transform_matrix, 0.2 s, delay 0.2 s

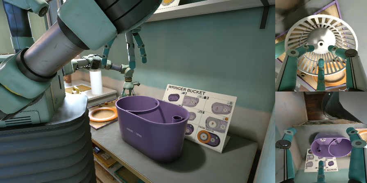R 361 -127 1280, 0 0 -100, 0 100 0, 142, tips 0 -82 147, 71 41 147, -71 41 147. L 497 580 895, 0 0 -100, 59 -81 0, 44, tips 0 30 146, 26 -15 146, -25 -15 146. Base. Camera 269 -629 1332, 23 93 -29, 97 -25 -1
right matrix: -1.000 0.003 -0.003 0.361 0.003 1.000 0.001 -0.127 0.003 0.001 -1.000 1.280; gripper: 0.142; thumb: 0.000 -0.082 0.147; index: 0.071 0.041 0.147; middle: -0.071 0.041 0.147
left matrix: 0.807 0.590 -0.001 0.497 0.590 -0.807 0.005 0.580 0.002 -0.004 -1.000 0.895; gripper: 0.044; thumb: 0.000 0.030 0.146; index: 0.026 -0.015 0.146; middle: -0.025 -0.015 0.146
base: 0.000 0.000 0.000

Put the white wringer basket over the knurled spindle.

right matrix: -1.000 0.003 -0.004 0.361 0.003 1.000 0.002 -0.127 0.004 0.002 -1.000 1.280
left matrix: 0.807 0.590 0.000 0.496 0.590 -0.807 0.002 0.580 0.002 -0.002 -1.000 0.835; thumb: 0.000 0.029 0.146; middle: -0.026 -0.015 0.146
